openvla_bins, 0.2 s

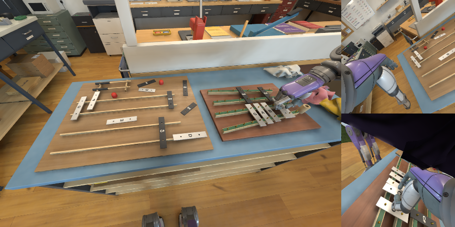R 456 -20 471, 1 68 73, -99 13 -11, 10, tips 18 29 107, 18 63 109, 7 46 63, -10 43 56. L -475 0 188, 0 62 79, 14 78 -61, 96, tips 15 12 123, 21 -106 124, 4 -106 125, -13 -107 122. Base. Head -8 52. Camera 411, 0 -62 -79

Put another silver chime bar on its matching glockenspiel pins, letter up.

128 128 131 126 121 129 0 128 128 128 128 128 127 128 128 128 128 128 128 128 128 128 128 128 128 255 128 128 128 128 128 128 128 128 128 128 128 128 128 128 128 128 128
